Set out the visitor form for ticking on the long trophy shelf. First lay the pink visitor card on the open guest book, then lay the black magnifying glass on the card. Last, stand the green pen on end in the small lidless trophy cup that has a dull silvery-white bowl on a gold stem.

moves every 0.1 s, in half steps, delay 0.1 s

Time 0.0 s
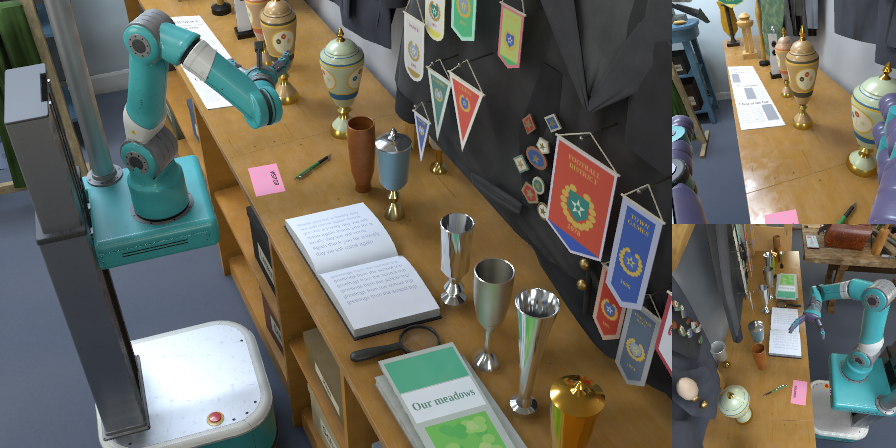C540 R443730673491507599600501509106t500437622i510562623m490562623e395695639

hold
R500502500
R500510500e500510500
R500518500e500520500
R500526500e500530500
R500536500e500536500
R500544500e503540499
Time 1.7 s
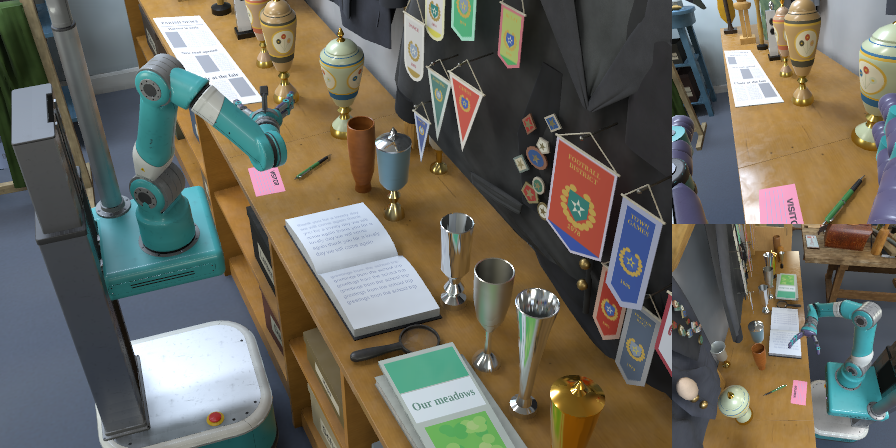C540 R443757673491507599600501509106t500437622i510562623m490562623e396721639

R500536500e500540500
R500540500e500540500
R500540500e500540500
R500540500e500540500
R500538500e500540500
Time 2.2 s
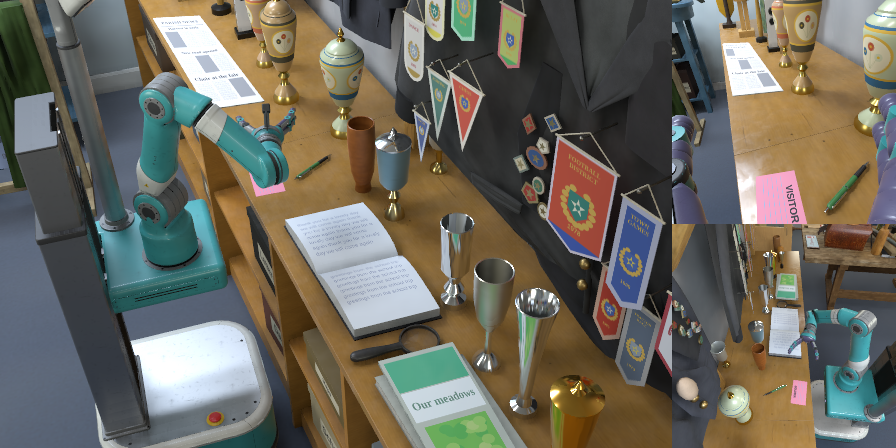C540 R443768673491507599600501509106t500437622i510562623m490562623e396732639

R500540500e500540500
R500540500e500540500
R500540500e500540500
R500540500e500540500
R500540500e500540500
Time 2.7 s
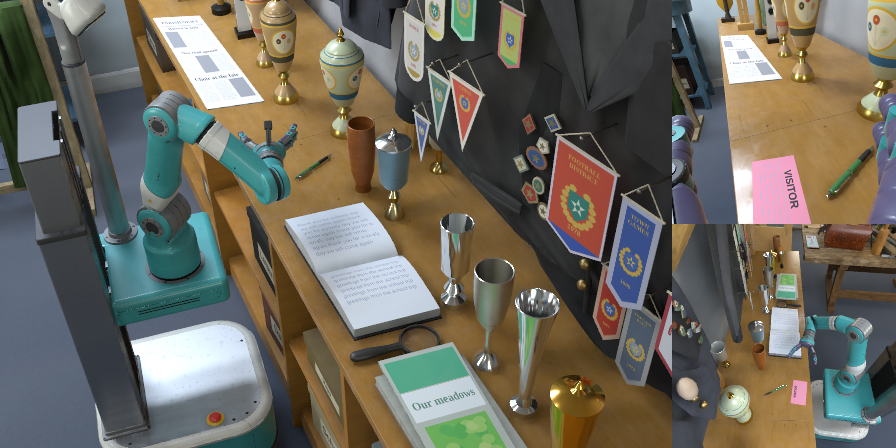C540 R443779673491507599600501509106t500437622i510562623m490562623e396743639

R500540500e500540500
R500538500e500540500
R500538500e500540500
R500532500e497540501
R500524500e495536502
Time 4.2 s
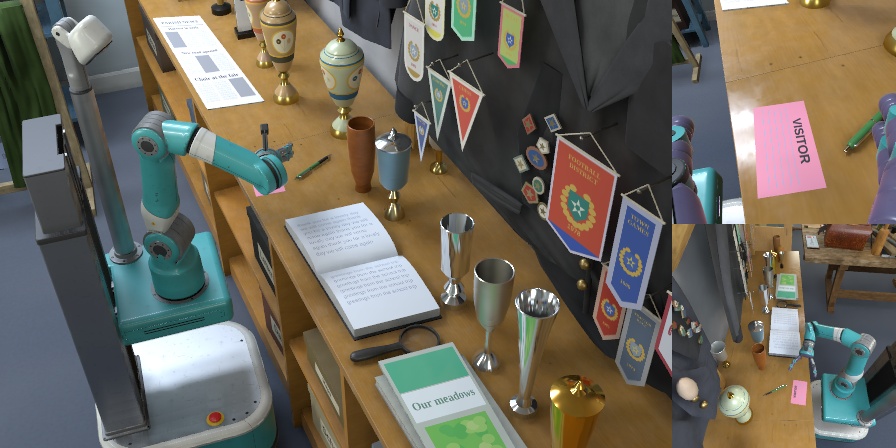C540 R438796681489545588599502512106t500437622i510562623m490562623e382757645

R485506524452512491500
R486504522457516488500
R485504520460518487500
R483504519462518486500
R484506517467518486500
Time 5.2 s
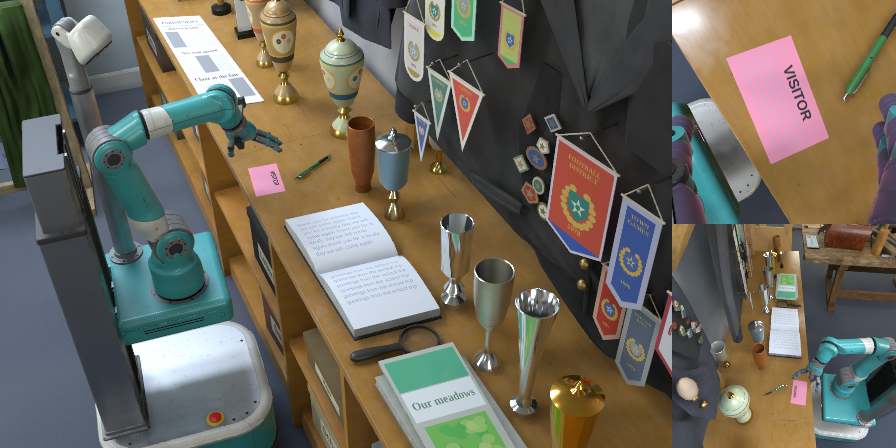C540 R431801691524587543597478490106t500436622i510562623m490562623e360760636

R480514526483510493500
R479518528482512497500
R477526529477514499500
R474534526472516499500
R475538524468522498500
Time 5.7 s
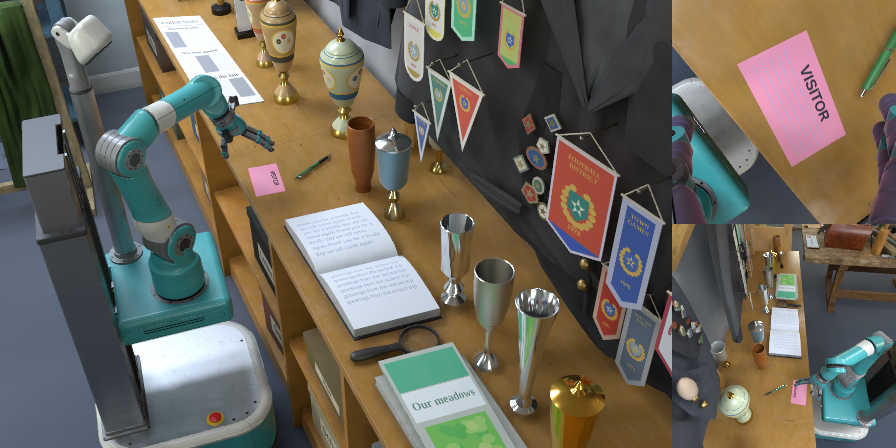C540 R425807698533593518594470484106t500436622i510562623m490562623e371759632

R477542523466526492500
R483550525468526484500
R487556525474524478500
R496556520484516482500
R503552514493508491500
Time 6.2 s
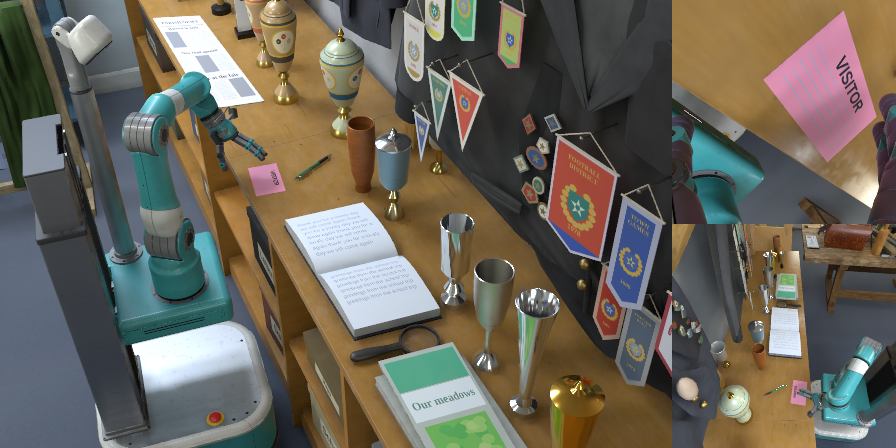C540 R421819704545588487584453474106t500436622i510562623m490562623e379757646

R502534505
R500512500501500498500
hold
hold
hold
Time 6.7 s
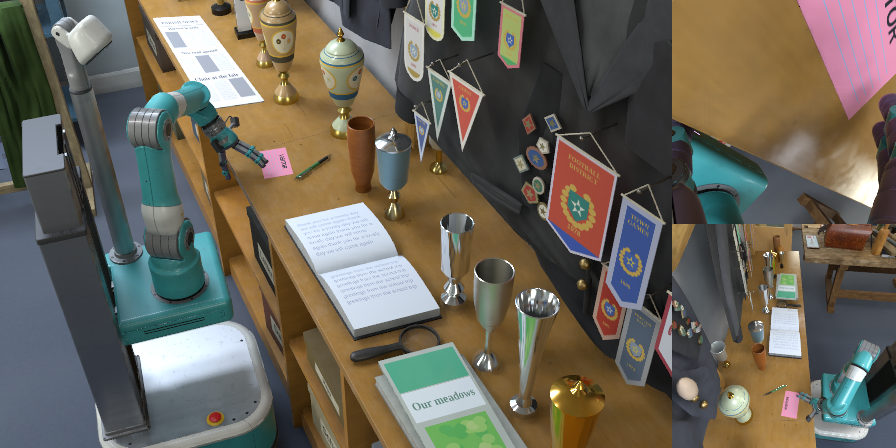C540 R421825705548586485582450473106t500436622i510562623m490562623e380757652

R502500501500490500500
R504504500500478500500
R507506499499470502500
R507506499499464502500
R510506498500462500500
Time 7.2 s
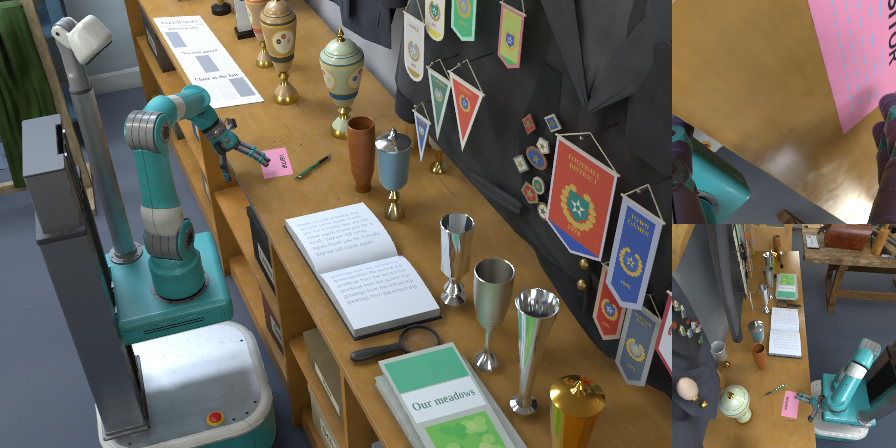C540 R422826705549587493586450488106t500436622i510562623m490562623e380757648

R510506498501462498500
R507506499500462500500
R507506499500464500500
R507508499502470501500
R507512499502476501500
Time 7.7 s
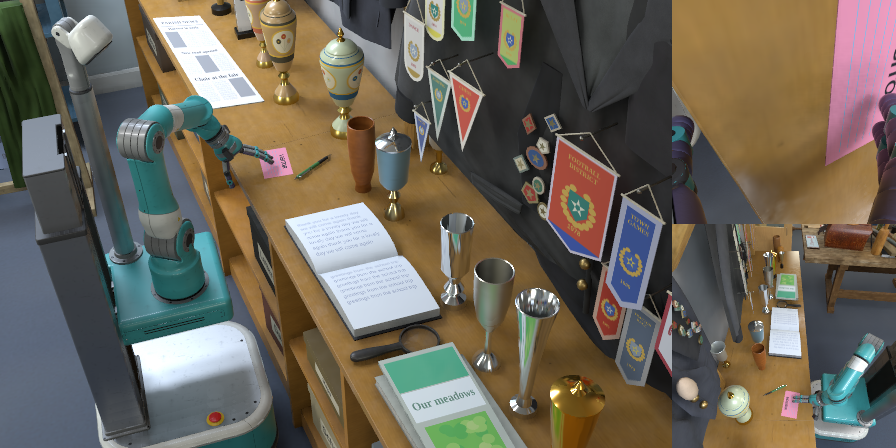C540 R425828705549587511584450519106t500436622i510562623m490562623e377757640

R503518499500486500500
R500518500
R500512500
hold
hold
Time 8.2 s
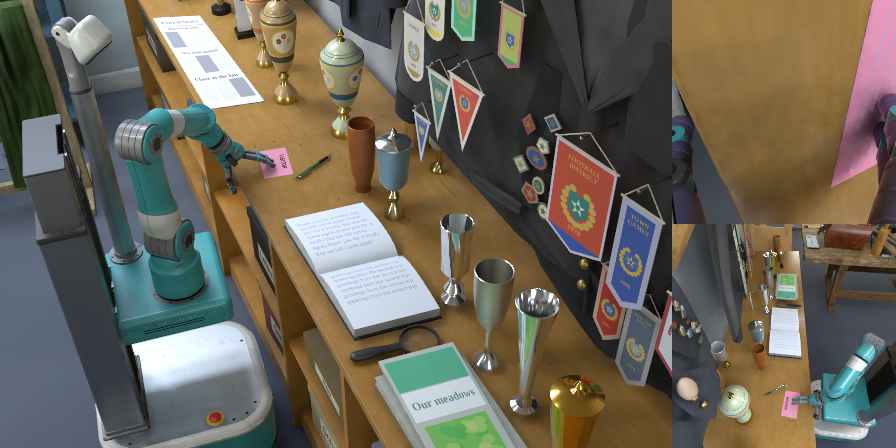C540 R425831705548587515583450526106t500436622i510563623m490563623e377757639

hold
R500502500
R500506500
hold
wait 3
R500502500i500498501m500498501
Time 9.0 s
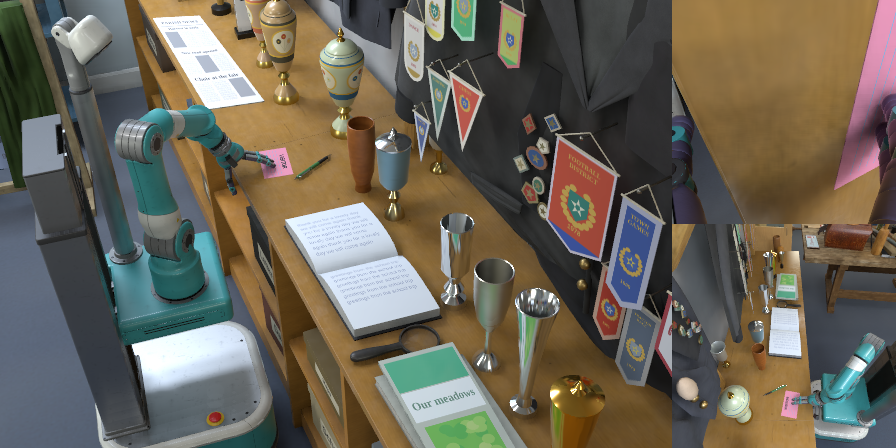C540 R425832705548586515582450526106t500436622i510564623m490564623e377757639

R498502499
R492502499
R478502500499510502500i500497501m500497501
R465502501499520502500
R454502500500526500500m500496502
R447502497500530500500i500496502
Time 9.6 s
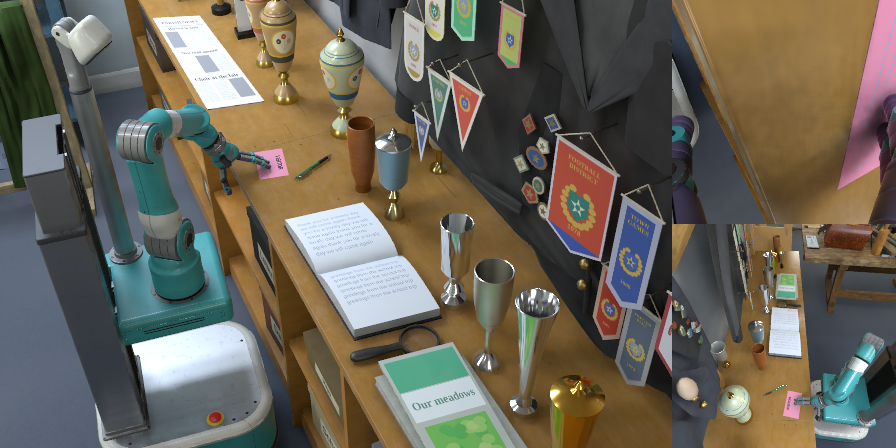C540 R421832705549586512584450520106t500436622i510564622m490564622e378757639

R444500498499532502500i500496502m500496502
R446502499499532502500m500496502
R454502500499528502500i500496501m500496501
R465502501499520502500
R480500500501512503500m500496501
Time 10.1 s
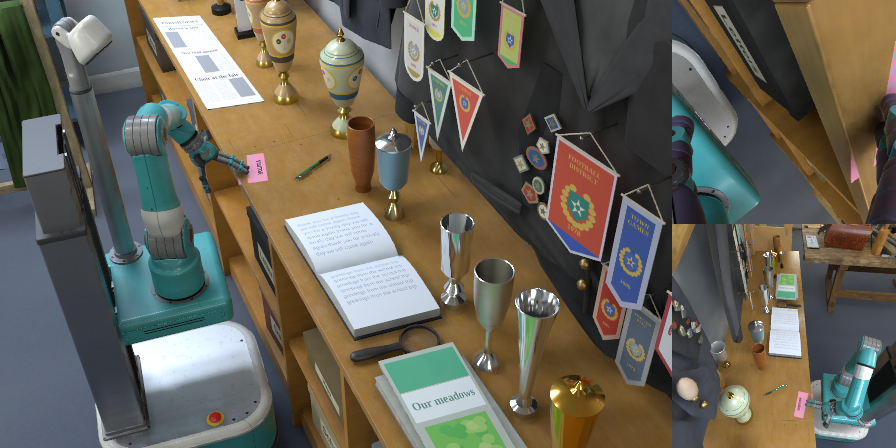C540 R407832704551586498586449496106t500436622i510563623m490563623e379757645

R494496500
R498488499
R500484500499500502500i500498501
R500488500i500501500m500501500
Ri500503499m500502499
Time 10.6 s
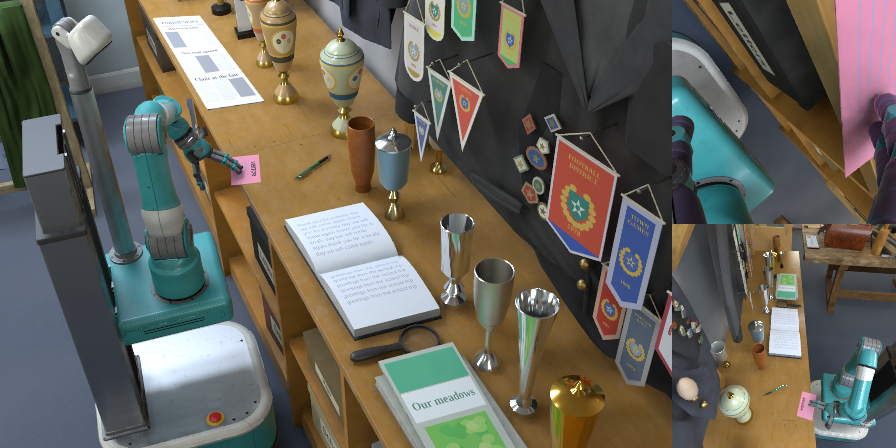C540 R404830704550587495586450491106t500436622i510560624m490560624e379757645

Rm500502499
Rm500502499
R501500503
R504500517m500501500
R508500532
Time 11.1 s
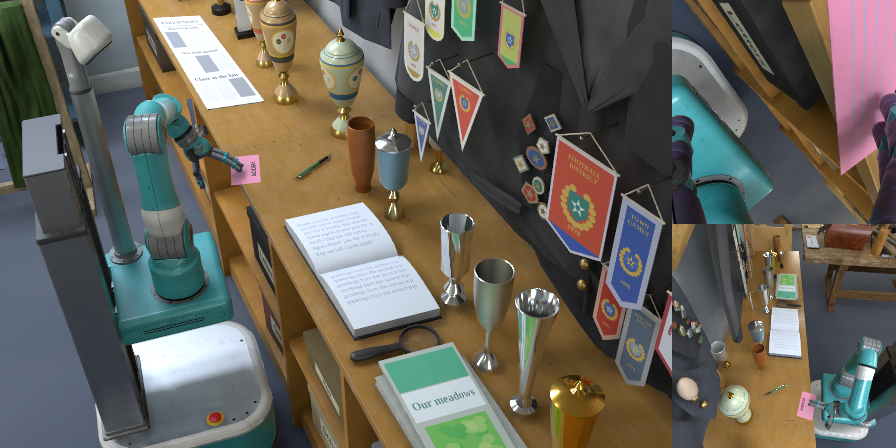C540 R404829705550587495586450491106t500436622i510562623m490563623e379757645

R511506535
R509510530
R505512519
R501514507
R500510500
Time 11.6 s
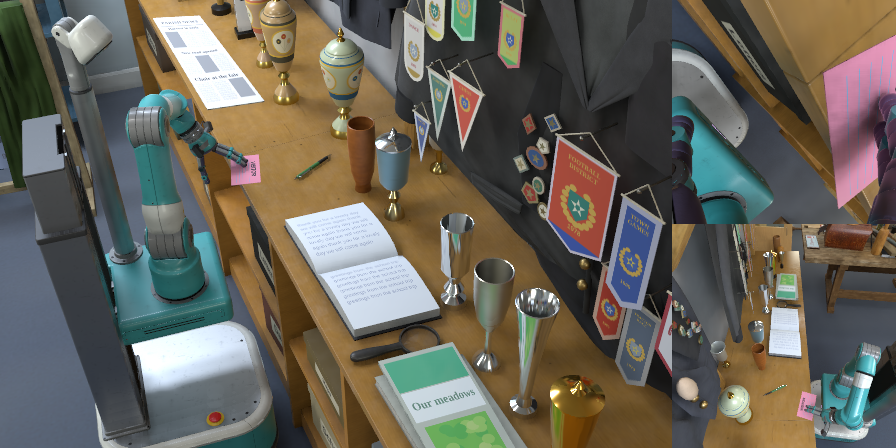C540 R406832712550587495586450491106t500436622i510563623m490563623e379757654

R497504497
R487502490
R476500485i500498501m500497501
R481498488
R493496495i500497502
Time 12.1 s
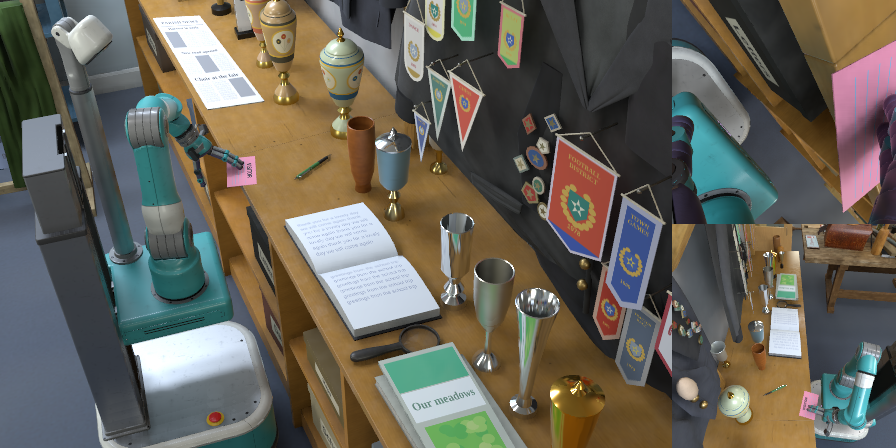C540 R403832710550586496586449492106t500436622i510564622m490564623e379757652

R498488499m500497501
R500482500
R500486500i500499500m500500501
Ri500500499m500501500
Ri500501499
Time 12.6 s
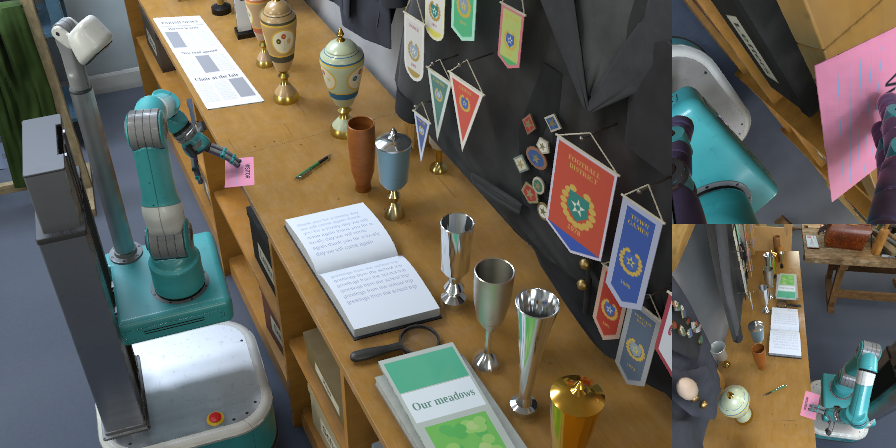C540 R402829710550587495586450491106t500436622i510561624m490563624e379757651

hold
R503500499t500504500i500496500m500496500
R506498490499500491500t500512500i500488500m500488500
R513496479499500482500t500512500i500488500
R516496472497500477500t500510499i500490499m500490499
R517496470497500475500t500507499i500490499m500490499
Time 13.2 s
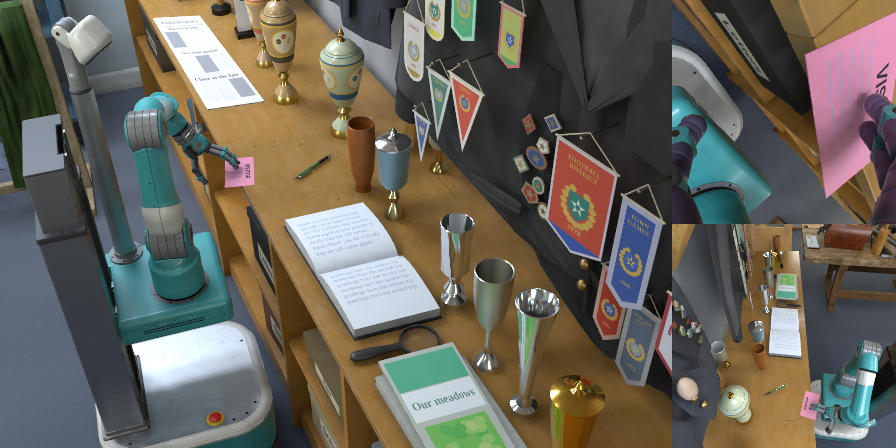C540 R404829707555583495583444492091t500447623i510552624m490552624e379757649

R519494469498500473500t500506500i500489500m500490500
R520494467496500472500t500505500i500488500m500489500
R518494467496500472500t500506500i500488500m500488500
R518494468498502473500t500507500i500488500m500489500
R515496474497502477500t500508500i500488500m500488500
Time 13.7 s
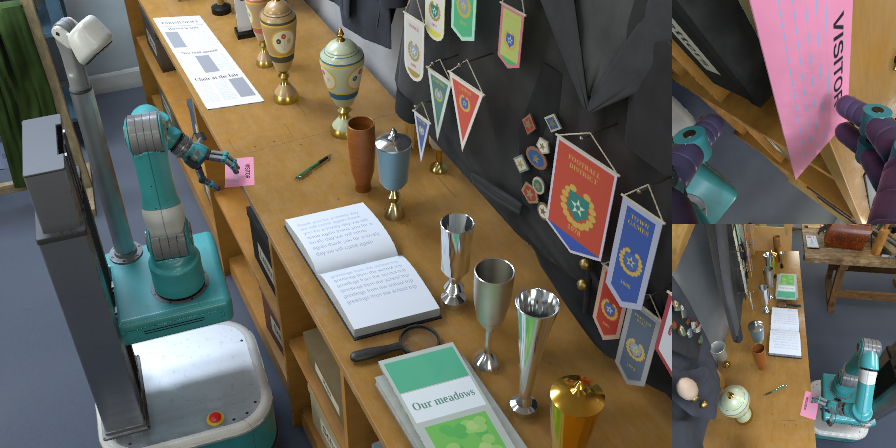C540 R410827698576565493565424494063t500457622i510534623m490535623e379757646

R513498479497500481500t500509500i500488500m500488500
Rt500509500i500488500m500488500
R502500496499500497500t500510500i500488500m500487500
R500500500t500512500i500495500m500494500
Rt500512500i500495500m500494500
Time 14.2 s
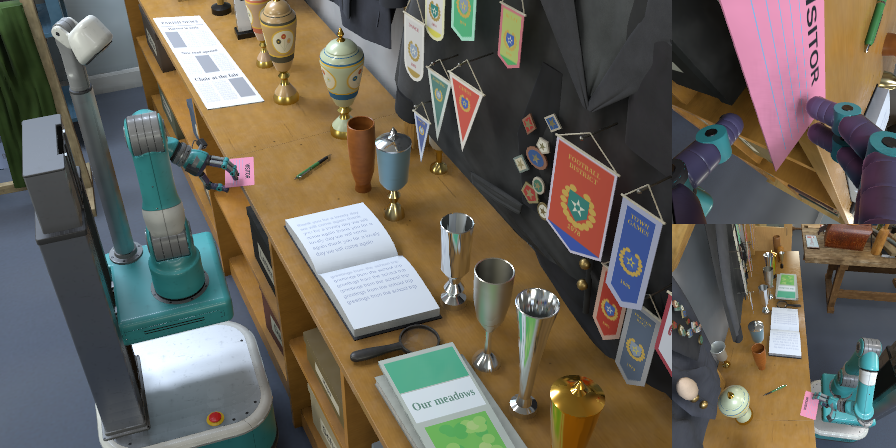C540 R412826694582556492556417495035t500469622i510518623m490519624e379757646

Rt500512500
Rt500502499i500497499m500496499
Rt500504498i500494498m500494498
Rt500501500i500499500m500499500
Rt500505500i500498500m500498500
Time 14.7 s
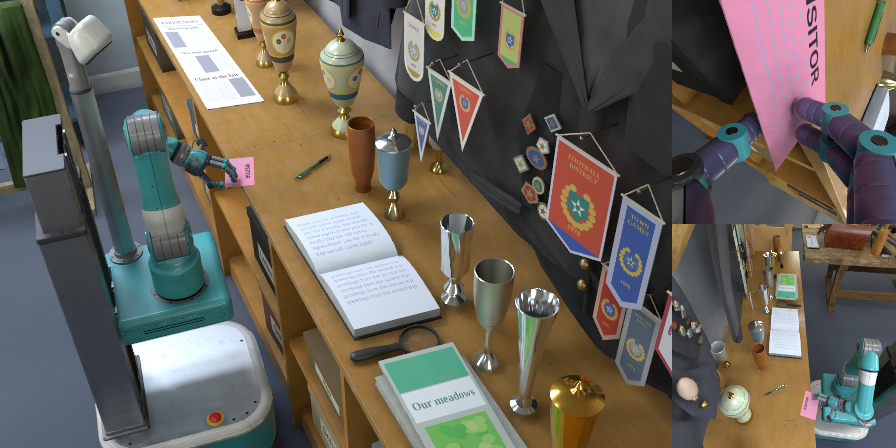C540 R412826694582556492556417495014t500482621i510511622m490511622e379757646

Rt500507499i500497499m500496499
Rt500502500i500497500m500497500
Rt500503501i500497501m500496501
Rt500502501i500498501m500497501
Rt500504500i500496500m500495500
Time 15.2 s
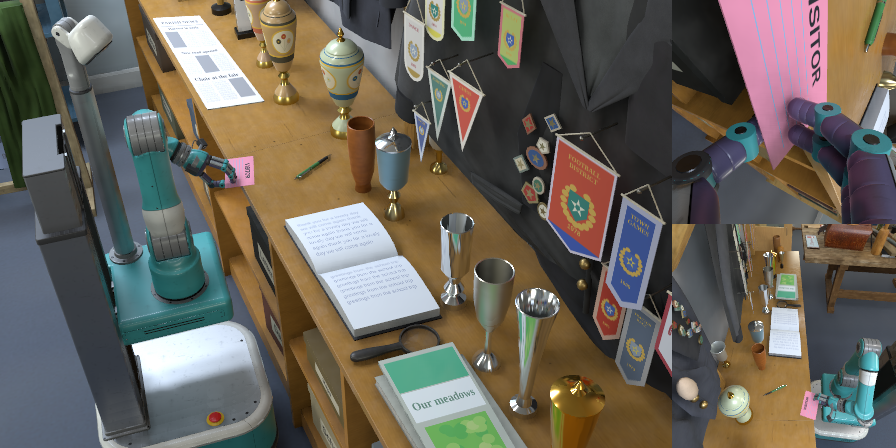C540 R412826694582556492556417495007t500487622i510509623m490508623e379757646

Rt500505500i500495500m500499500
Rt500502499i500498499m500497499
Rt500504498i500496498m500494497
Rt500507496i500493496m500491496
hold
